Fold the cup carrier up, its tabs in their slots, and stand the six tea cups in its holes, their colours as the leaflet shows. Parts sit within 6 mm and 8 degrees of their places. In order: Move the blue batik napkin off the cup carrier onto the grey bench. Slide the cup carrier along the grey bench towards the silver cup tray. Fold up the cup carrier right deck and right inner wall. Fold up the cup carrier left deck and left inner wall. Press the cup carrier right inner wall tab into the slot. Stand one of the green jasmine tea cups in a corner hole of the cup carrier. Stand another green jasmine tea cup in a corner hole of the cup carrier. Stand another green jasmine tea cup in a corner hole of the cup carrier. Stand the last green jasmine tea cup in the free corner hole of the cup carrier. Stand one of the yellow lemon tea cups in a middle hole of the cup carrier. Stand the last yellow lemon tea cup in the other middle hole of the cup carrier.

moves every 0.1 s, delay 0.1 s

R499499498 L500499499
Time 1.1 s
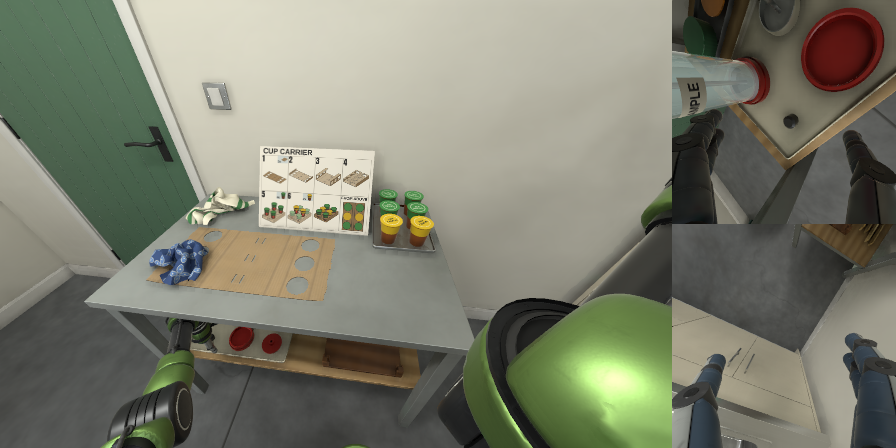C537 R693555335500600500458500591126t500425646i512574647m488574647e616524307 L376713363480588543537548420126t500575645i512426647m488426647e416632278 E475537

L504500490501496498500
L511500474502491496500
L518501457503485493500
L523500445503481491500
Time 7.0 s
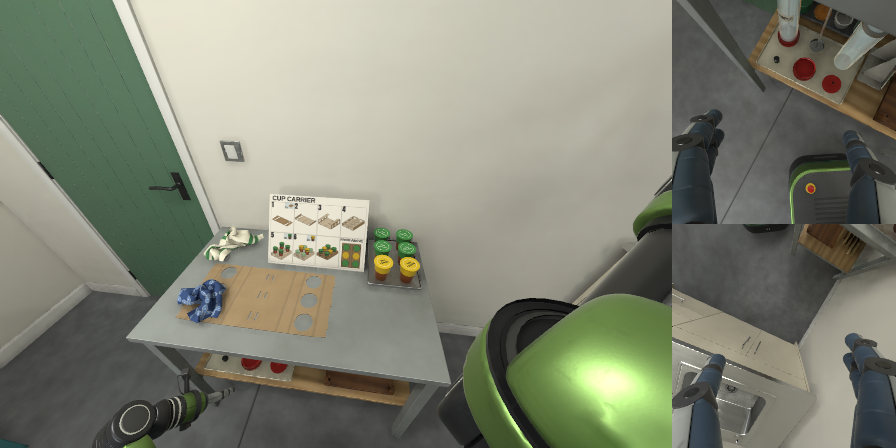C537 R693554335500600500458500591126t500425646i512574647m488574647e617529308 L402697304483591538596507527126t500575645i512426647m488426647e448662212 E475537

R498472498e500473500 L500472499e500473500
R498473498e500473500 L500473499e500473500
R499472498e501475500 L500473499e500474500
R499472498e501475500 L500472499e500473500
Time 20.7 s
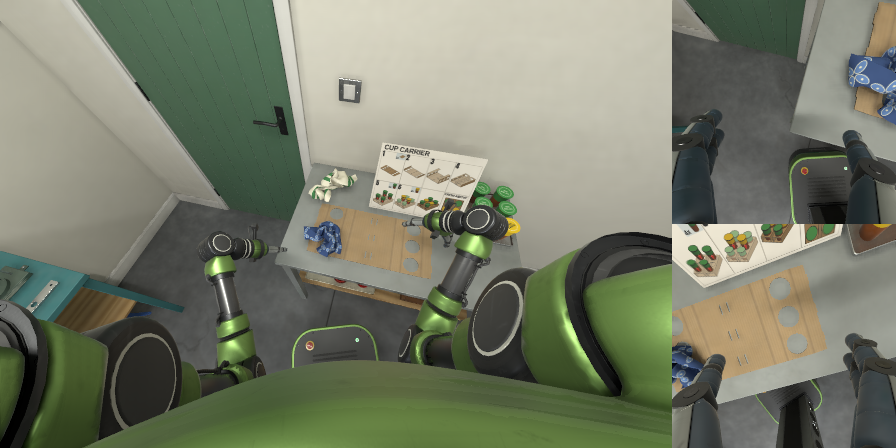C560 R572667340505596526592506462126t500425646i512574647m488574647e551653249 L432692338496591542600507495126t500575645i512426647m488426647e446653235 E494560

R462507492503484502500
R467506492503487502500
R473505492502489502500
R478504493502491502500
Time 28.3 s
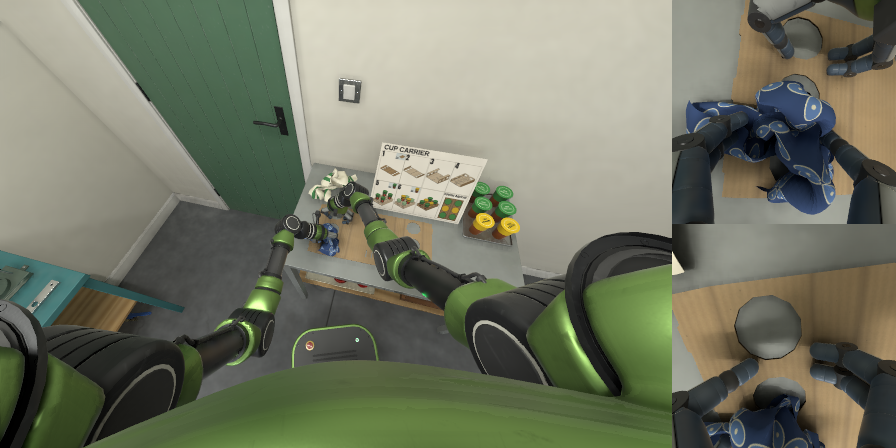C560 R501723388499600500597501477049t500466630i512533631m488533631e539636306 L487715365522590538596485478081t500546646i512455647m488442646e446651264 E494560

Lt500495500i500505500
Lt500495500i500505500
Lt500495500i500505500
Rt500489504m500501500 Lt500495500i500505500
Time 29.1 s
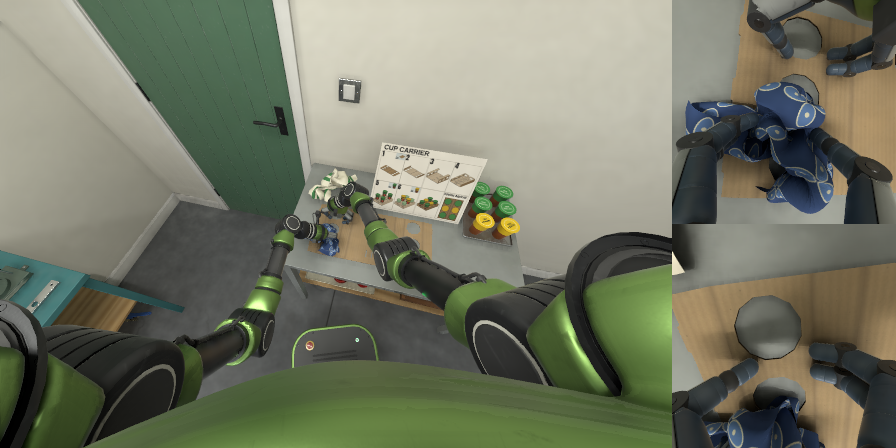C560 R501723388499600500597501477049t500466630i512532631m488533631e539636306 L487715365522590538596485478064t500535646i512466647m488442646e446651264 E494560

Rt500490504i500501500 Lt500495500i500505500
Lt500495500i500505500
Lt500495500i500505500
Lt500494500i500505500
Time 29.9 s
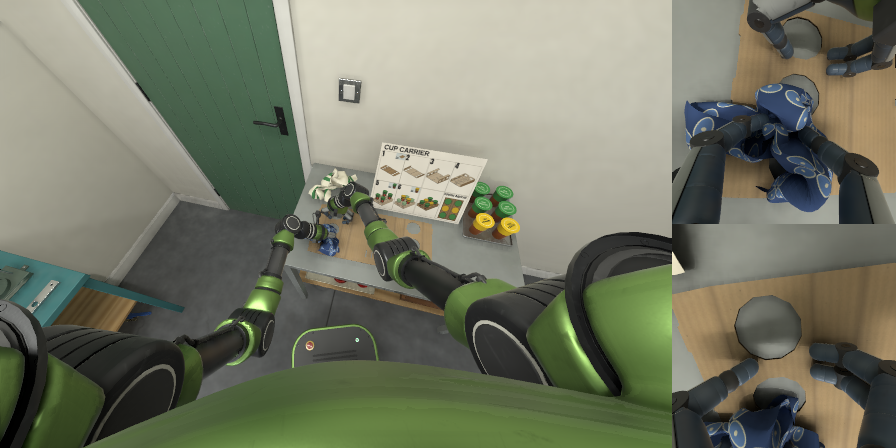C560 R501723388499600500597501477049t500466630i512532630m488533631e539636306 L487715365522590538596485478046t500523646i512477647m488442646e446651264 E494560

Lt500494500i500505500
Lt500494500i500506500
Rt500491504 Lt500494500i500506500
Lt500494500i500506500
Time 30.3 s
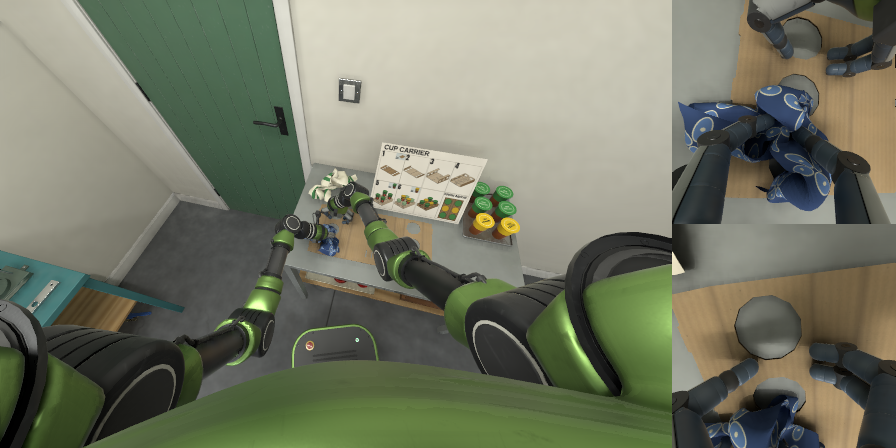C560 R501723388499600500597501477049t500466630i512532630m488532631e539636306 L487715365522590538596485478038t500517646i512482647m488442646e446651264 E494560

Lt500494500i500506500
Lt500494500i500506500
Lt500494500i500506500
Rm500500499 Lt500494500i500506500
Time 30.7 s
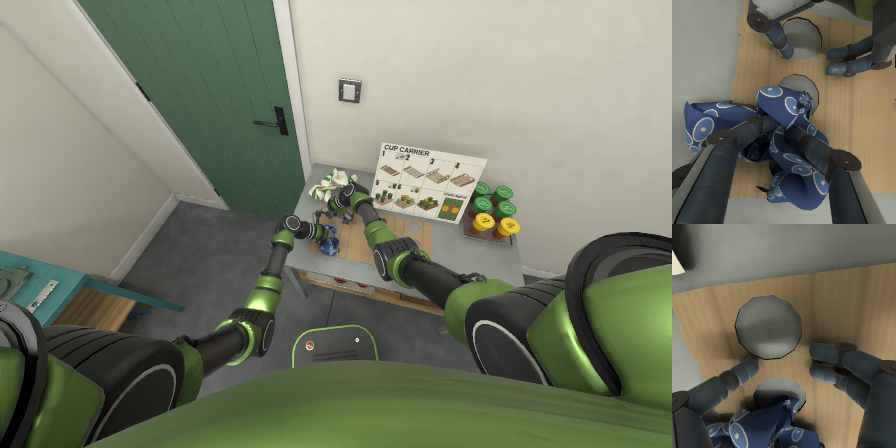C560 R501723388499600500597501477049t500467630i512532630m488532631e539636306 L487715365522590538596485478028t500510646i512489647m488442646e446651264 E494560

Lt500493499i500506499
Li500507499
Li500507499
Lt500497499i500503499
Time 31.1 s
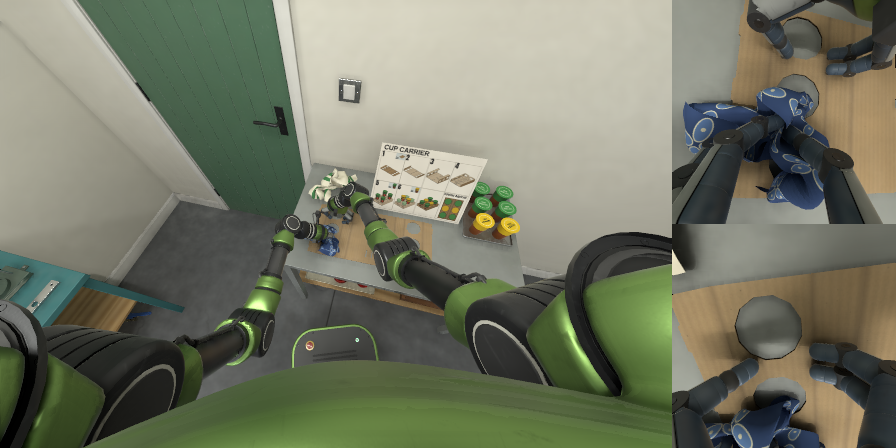C560 R501723388499600500597501477048t500467630i512532630m488532630e539636306 L487715365522590538596485478021t500506647i512493648m488442646e446651264 E494560

Rt500491503m500500501 Lt500487494i500510495m500511501
Lt500477487i500518490m500521501
Lt500470480i500525486m500528500
Li500526486m500526500
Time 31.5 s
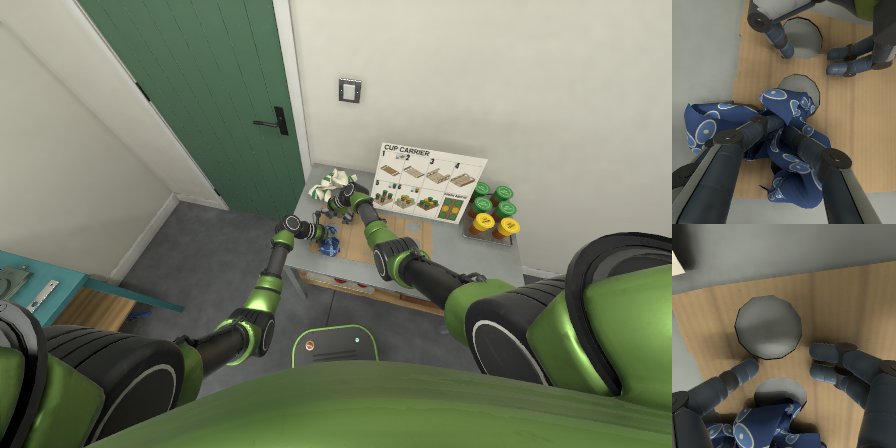C560 R501722388499600501597501477049t500466629i512532630m488532631e539636306 L487715365522590538596485478015t500503646i512491648m488449646e446651264 E494560

Li500529486m500518499
Rt500494503 Lt500476484i500530487m500508499
R501509496499500497500t500495503 L500501500i500531486m500506499
Lt500476483i500533484m500505499
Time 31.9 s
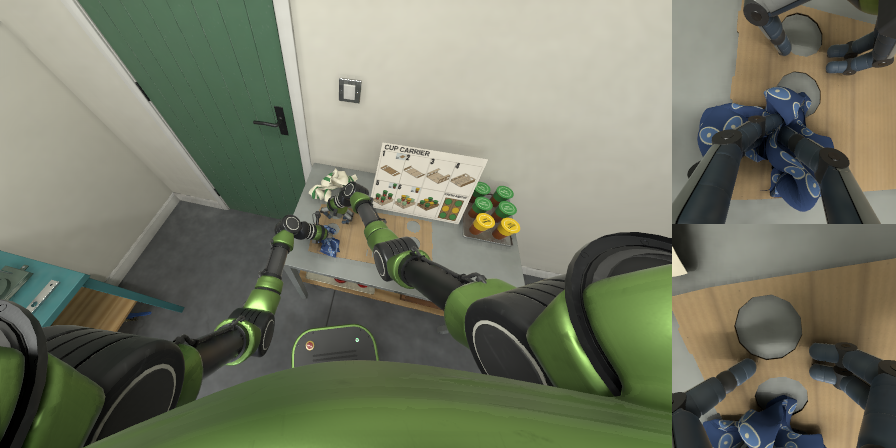C560 R501723388499600501597501477051t500464630i512532630m488532631e539636306 L487716364523590537596484478002t500499644i512489649m488470645e446651264 E494560

Rt500496503 Lt500481488i500530487m500501501
Rt500497503 Lt500487492i500525489m500494501
Lt500485491i500528488m500496501
Rt500497503 Lt500487493i500525489m500495501
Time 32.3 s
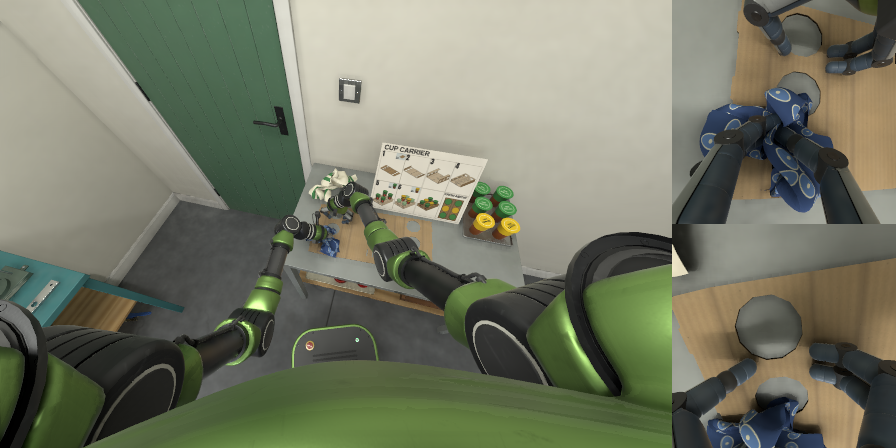C560 R501723388499600501597501477050t500465630i512532630m488532631e539636306 L487716364524590537596484478001t500498643i512489650m488470646e446651264 E494560

Rt500498503 Lt500484490i500528487m500499500
Lt500482488i500530485m500502499
Rt500498503 Lt500480486i500532484m500505499
Rt500498503
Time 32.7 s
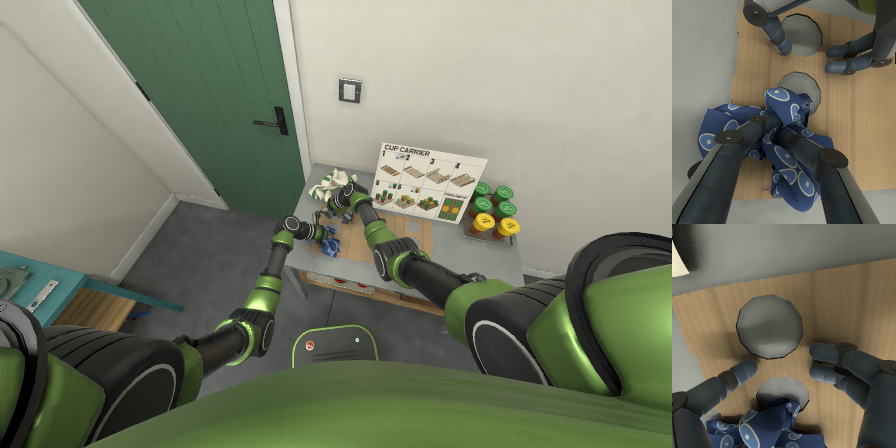C560 R500722388499600501597501477050t500465630i512532630m488532631e539636306 L487716364524590537596484478001t500497643i512488650m488470646e446651264 E494560

Rt500498503 Lt500483489i500530486m500501500
Rt500498503 Lt500489494i500525489m500493501
Rt500499503 Lt500492496i500522491m500490501
Lt500491495i500523490m500492501
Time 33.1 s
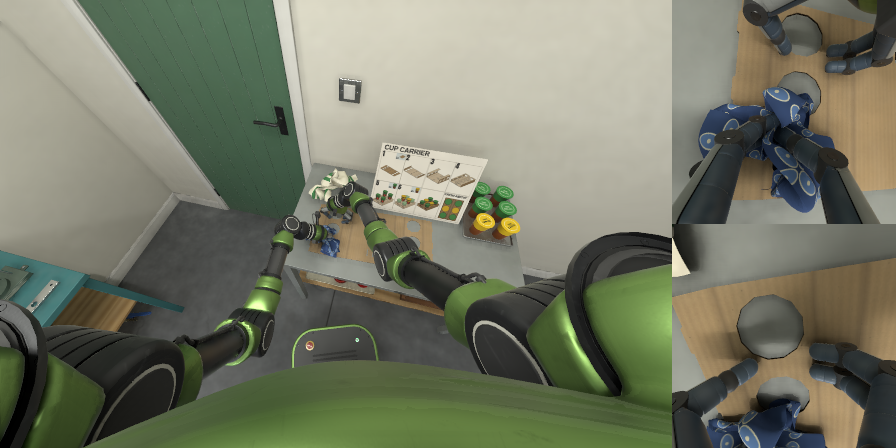C560 R500722388499600501597501477049t500466630i512532630m488532631e539636306 L488716364524590537596484478002t500497643i512488650m488469646e446651264 E494560

Lt500488493i500525489m500497501
Lt500485491i500528487m500502500
Lt500483490i500530486m500504500
Rt500499502 Lt500481488i500532484m500506499
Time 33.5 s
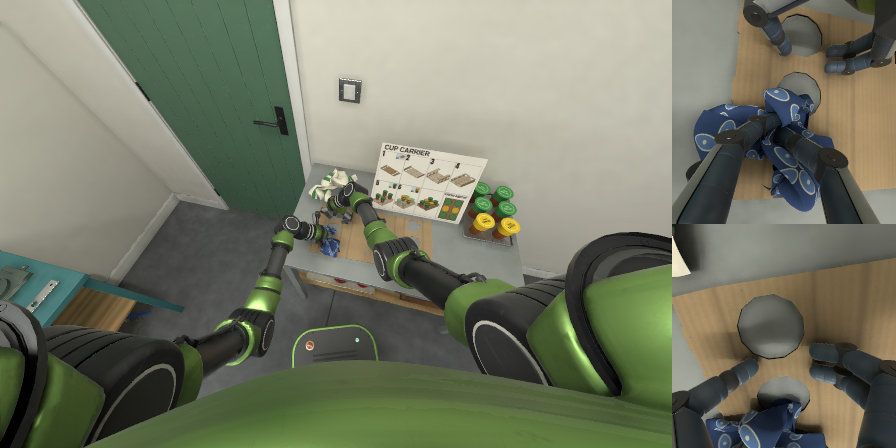C560 R500722388499600501597501477049t500466630i512532630m488532631e539636306 L487716364524590537596484478002t500497643i512488651m488468646e446651264 E494560

Lt500482488i500531484
Lt500485490i500529486m500501500
Lt500490494i500525489m500493501
Lt500493496i500522490m500491501
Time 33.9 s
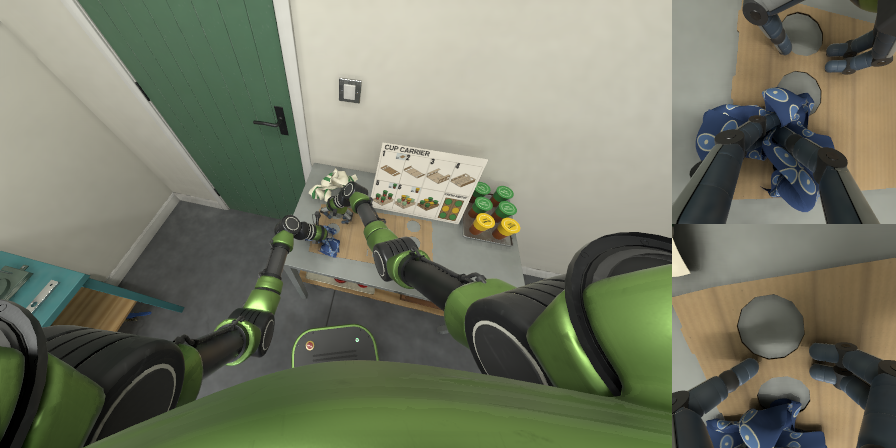C560 R500722388499600501597501477049t500467630i512532630m488532631e539636306 L488716364524590537596483478000t500496643i512488651m488471645e446651263 E494560

hold
Rt500499502
hold
Rm500500499
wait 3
Rt500500502m500500501
L501501500
hold
hold
Lt500489494i500524489m500501500
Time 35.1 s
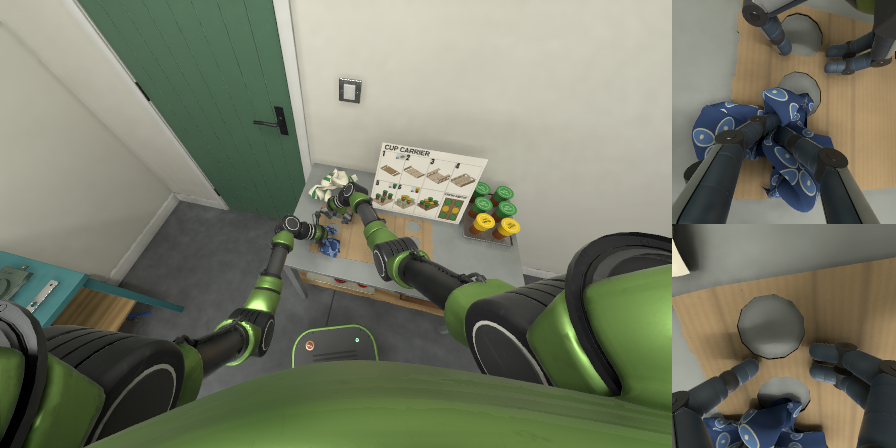C560 R500723388499600501597501476048t500467630i512532630m488532631e539636306 L488716364524590537596484478004t500497643i512488651m488465646e446651263 E494560

Lt500487493i500527488m500503500
Lt500485491i500529487m500505500
Lt500483489i500531485m500507500
Li500530485m500505499
Lt500489493i500526488m500498500
Lt500492496i500523490m500493501
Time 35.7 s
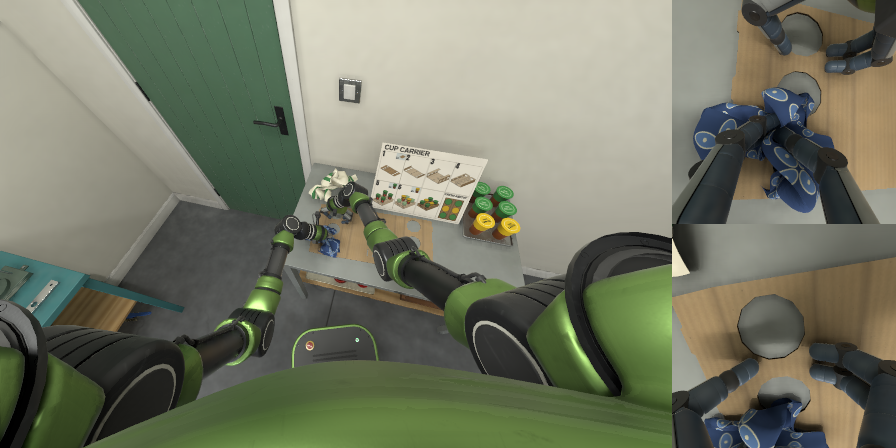C560 R500723388499600501597501476048t500467630i512532630m488532631e539636306 L488716364524590537596484478000t500497643i512488651m488470646e446651263 E494560

Li500522490m500492501
Rt500500501m500500499 Lt500492496
Lt500491495i500523490m500496500
Lt500490494i500524489m500498500
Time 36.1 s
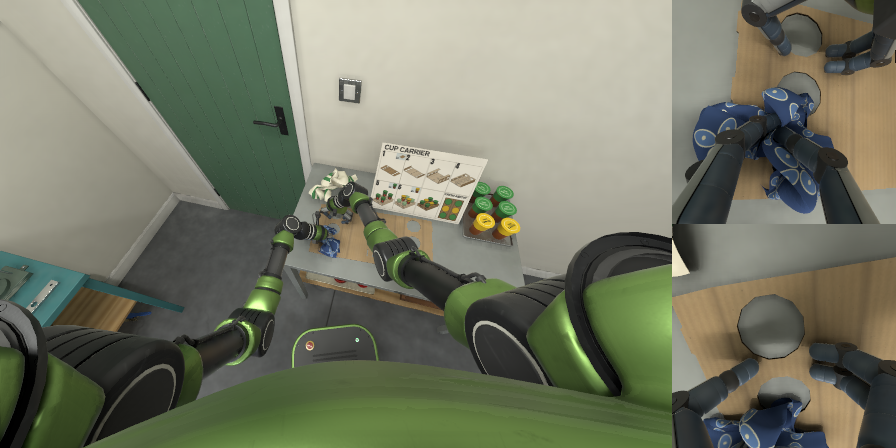C560 R500723388499600501597501476048t500467629i512532630m488532630e539636306 L488716364524590537596484478003t500497643i512488651m488466646e446651263 E494560

Rt500500502 Lt500488493i500526488m500501500
Rm500500501 Lt500490495i500524490m500499501
Lt500492496i500522491m500497501
hold
Lt500490494i500524489m500498500
Lt500488493i500526488m500501500
